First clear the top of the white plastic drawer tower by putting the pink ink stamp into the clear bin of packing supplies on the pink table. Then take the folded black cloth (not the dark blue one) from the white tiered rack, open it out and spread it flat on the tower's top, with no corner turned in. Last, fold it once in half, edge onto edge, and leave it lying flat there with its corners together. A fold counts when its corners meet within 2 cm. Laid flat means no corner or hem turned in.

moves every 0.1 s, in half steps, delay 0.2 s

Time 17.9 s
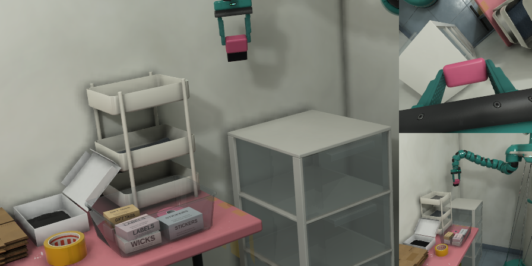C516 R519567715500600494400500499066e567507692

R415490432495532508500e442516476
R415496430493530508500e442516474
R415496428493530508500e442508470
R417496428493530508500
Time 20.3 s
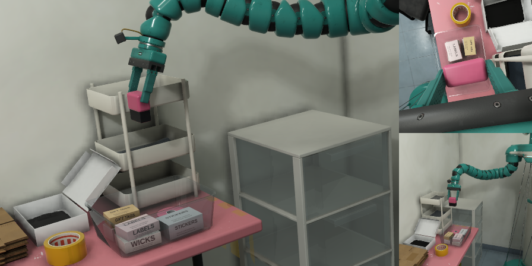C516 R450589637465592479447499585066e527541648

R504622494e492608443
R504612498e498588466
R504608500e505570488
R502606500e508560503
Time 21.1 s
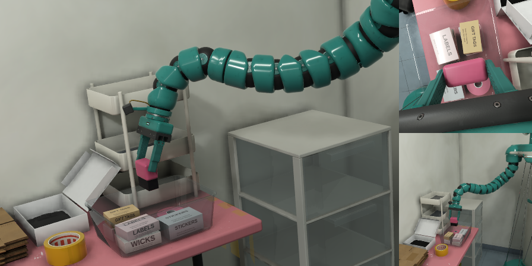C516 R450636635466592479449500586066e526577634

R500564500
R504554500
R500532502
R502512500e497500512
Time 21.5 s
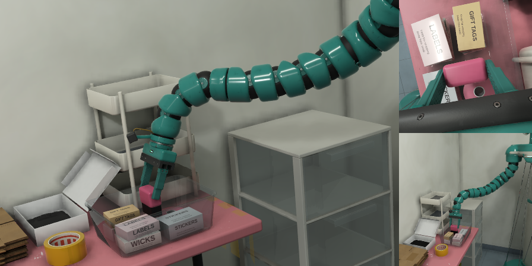C516 R450654635466592479449501586066e526585637

R500500498e499494508
hold
hold
R502498500
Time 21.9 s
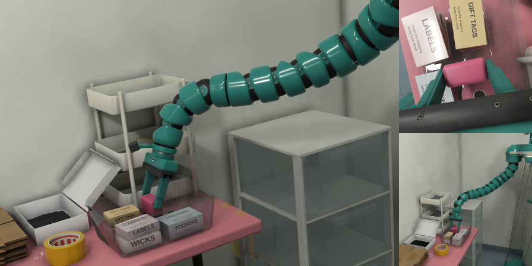C516 R450659635465591479449500586066e526586639

R502504498
R502508498
R502510496
R502510496
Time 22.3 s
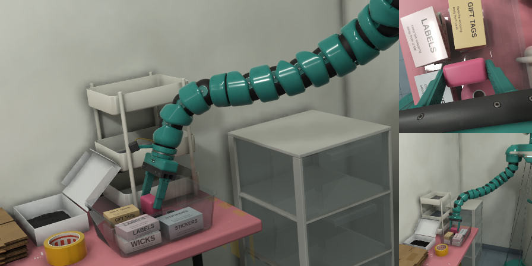C516 R450659636465591479449500586066e526586639

R502510496
R502510498
R502510498
R502498498
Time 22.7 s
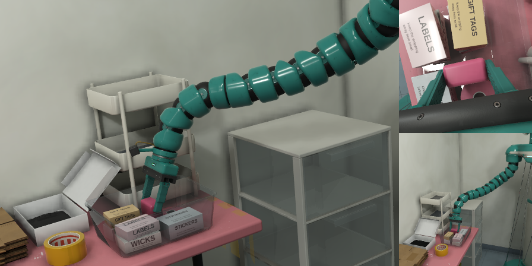C516 R450662635465591479448500586066e525587640

hold
hold
hold
hold
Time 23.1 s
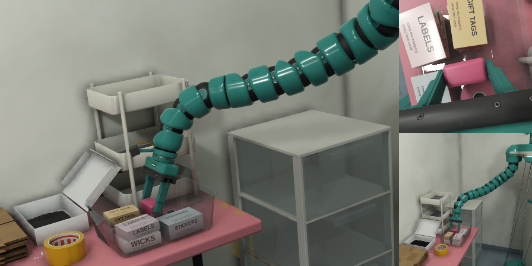C516 R450662636465591479448500586066e525587640

hold
R502498498500500500510
hold
hold
hold
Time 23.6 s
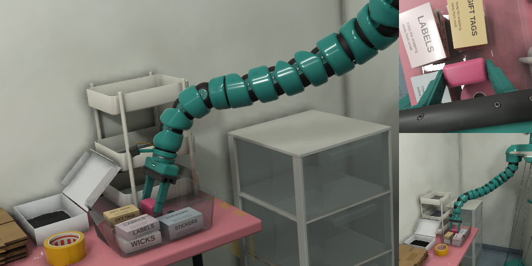C516 R450662636465591479449500586066e525587640

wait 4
R502496496
R502484496e498484502
R502468498e496466502
R500454498e496452504
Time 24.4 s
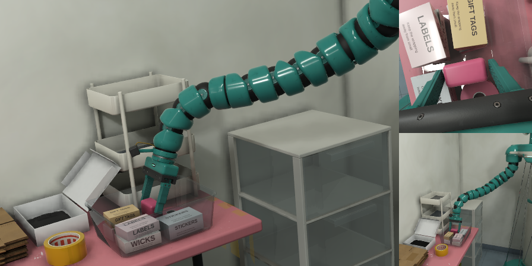C516 R450662635465591479448500586076e525586640

R502446498e498448502
R502438496e500448500
R502442498e500450500
R502450498e498450502
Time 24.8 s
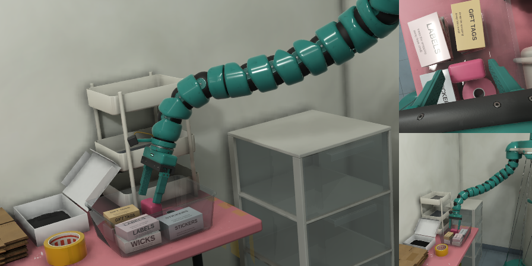C516 R450653635465591479448500586076e525578639

R502460498e496452506
R502474498e495462508
hold
hold
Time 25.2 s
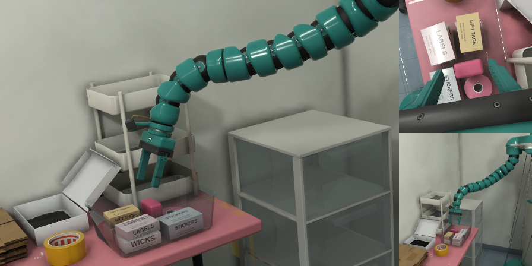C516 R450643635465591479449500586076e525568639

hold
hold
hold
R504482500504494498500
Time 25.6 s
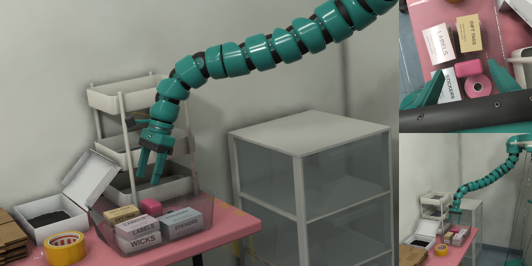C516 R450642636465591479448500586076e525566640

R506468504508488497500
R509450509512480495500
R513438511515474493500e487444517
R513430515517470493500
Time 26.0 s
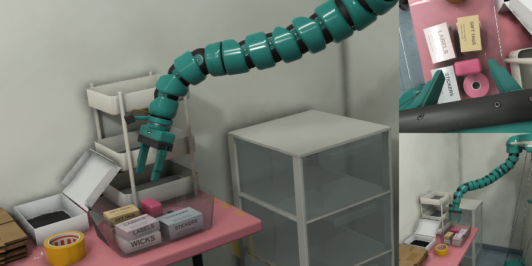C516 R450639636467592480445498584076e525564640

R515428517519468491500
R513426515519468489500
R513426515519468491500
R513424515517468491500
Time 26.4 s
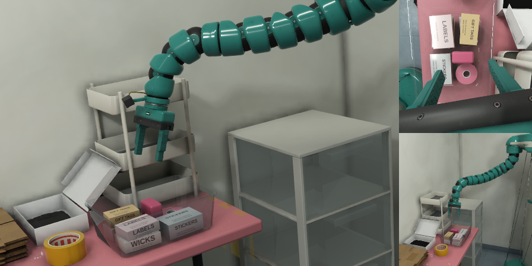C516 R453625639475596485429492570076e523552642

R513424517517468491500e483428513
R511424517519470491500
R513428517519470489500
R513432519519468489500
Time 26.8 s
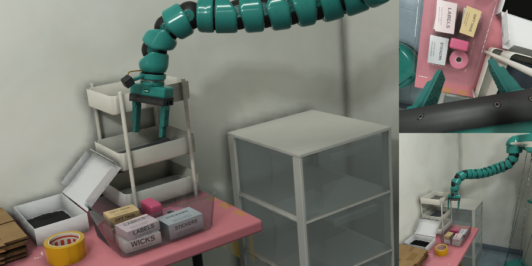C516 R455608644484598494413488548076e521534644

R510434523519468491500
R512442525517468491500
R512444527517468491500
R512446531517468493500
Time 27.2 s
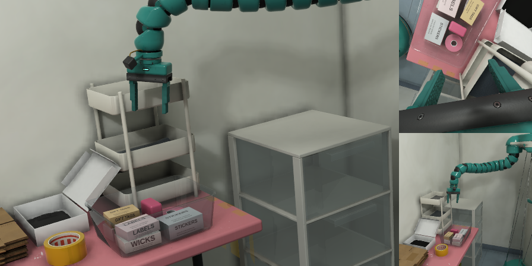C516 R457596648489599503405489528076e519525644

R511448535517468493500
R513452543514466495500
R514460549510466497500
R514466555510466497500
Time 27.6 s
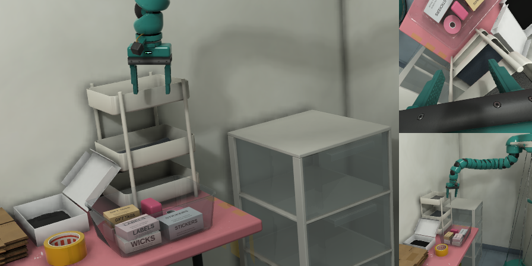C516 R459585655492599513400491504076e520515645

R514472557510466497500
R514480557510466497500
R512484559510466497500
R508486561512466497500
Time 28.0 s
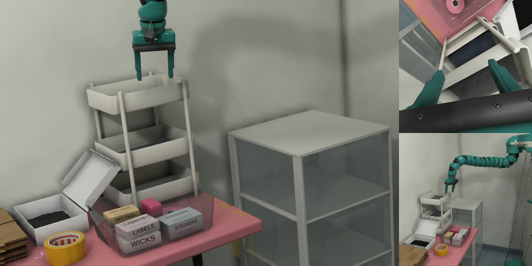C516 R462578667490598519403495478076e523510651

R504490560510468499500
R501496562508476499500
R495502566504486498500
R487508569502494500500
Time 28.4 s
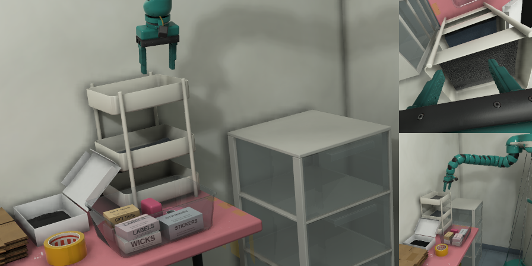C516 R463576680487596523411499454076e526507657

R481512567
R484512557e472536526
R487510543
R494506524
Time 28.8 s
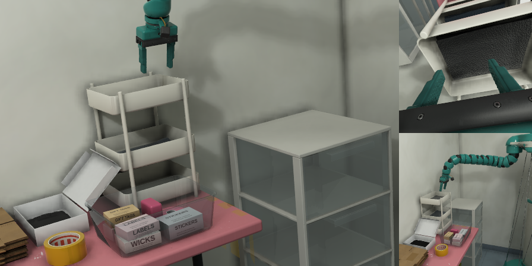C516 R460578695486596523415500448076e522507664

hold
hold
hold
hold
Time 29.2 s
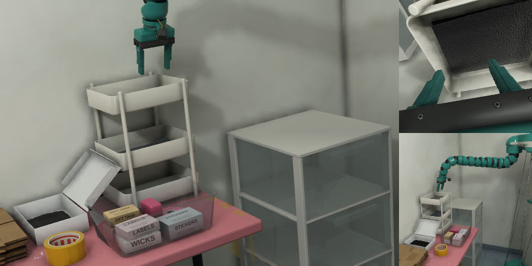C516 R458580702486596524414500448076e519510666

hold
R502514500
R504532502
R502544504
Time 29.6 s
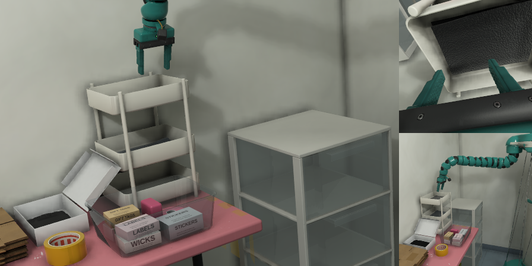C516 R458580702486596524414500448076e519511666

R500544504
R502540504
R504534500
R504530498
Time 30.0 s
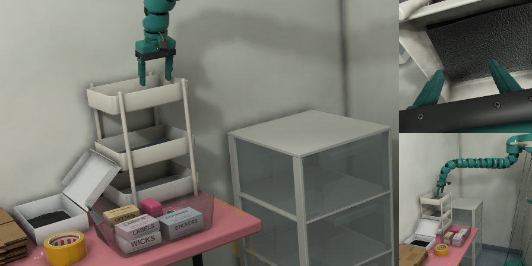C516 R458590703486596524414500449076e518515667

R504526498
R502516496
hold
hold
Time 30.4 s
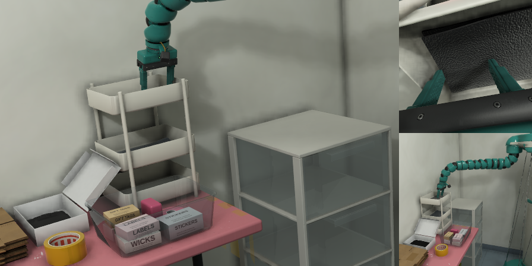C516 R458596704486596524414500449076e518520667

hold
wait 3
R502500498
R502502498
hold
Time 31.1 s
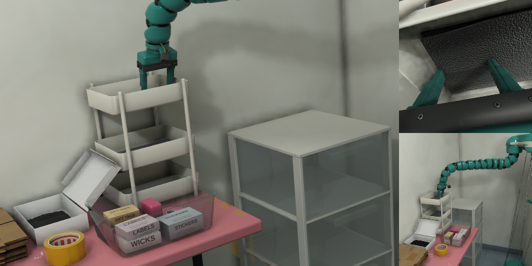C516 R458596704486596524414500448076e517520667

R502500498
R502500498
R502502498500502500490
R502500498500502500490
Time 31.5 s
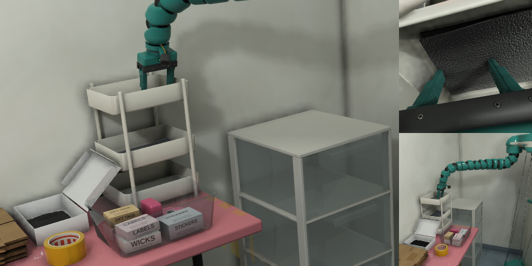C516 R458597704486596524414500448076e517521666

R502500496500500500490
hold
R502500498
R502500498500500502497
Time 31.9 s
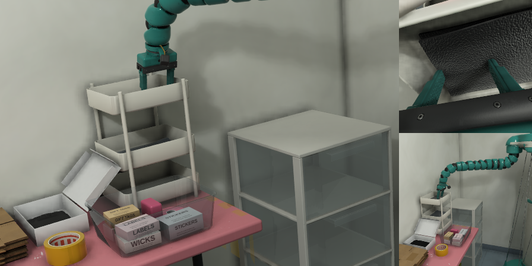C516 R458598704486596524414500449068e517522666

R502500498
R504500498
R504502498500500500490
R502502498500500498490
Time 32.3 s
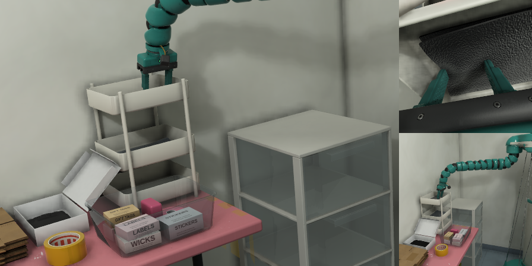C516 R458598704485596524414499449063e517522667

R502500496500500498497
R502500496
R502502498
hold
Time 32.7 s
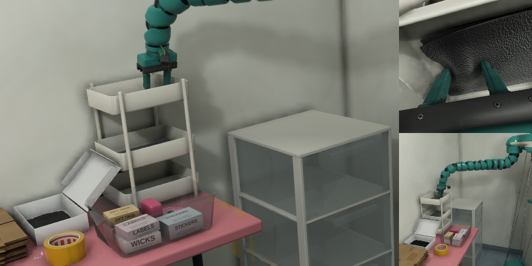C516 R458598704486596523414500449053e517522666

hold
hold
R502500496502500500490
R502502496502500500490
R504502496500500500497
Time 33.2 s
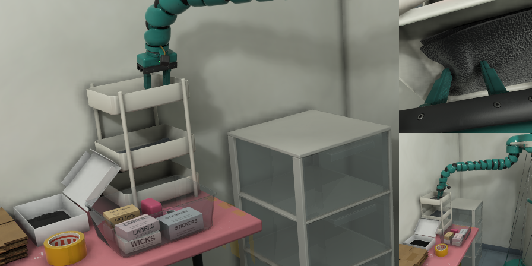C516 R458598704486596523414500449050e516523666

hold
hold
hold
R502502496500500500490
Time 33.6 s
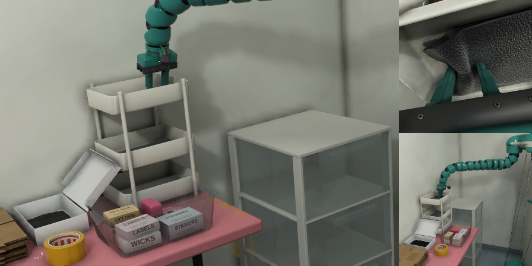C516 R458598704486596524414500449038e517522666

R502502496500500500490
R502502496500500500495
hold
hold
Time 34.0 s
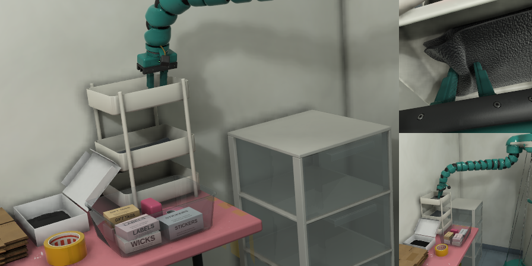C516 R458598704486596524414500449025e517522667

hold
R502502496500500500490
R502502496500500500490
R502502496500500500494
hold
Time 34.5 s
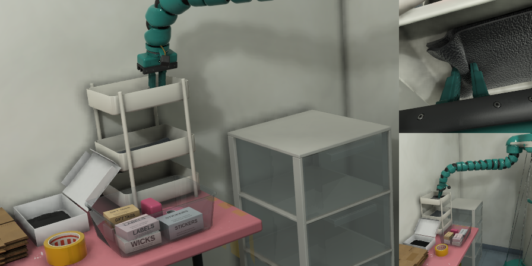C516 R458598704486596524414500449018e517522667

R502502496500500500492
R502502496500500500492
R502502496500500500493
R502502496500500500493
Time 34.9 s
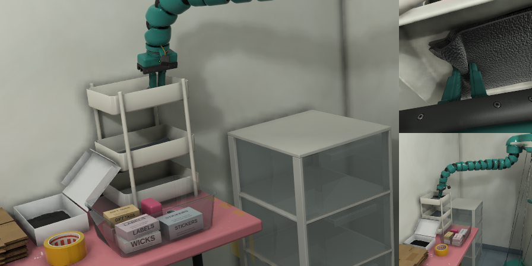C516 R458598704486596524414500449014e517522667

R502502496500500500493
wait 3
R502478496
R502458494
R503438492
R505430492
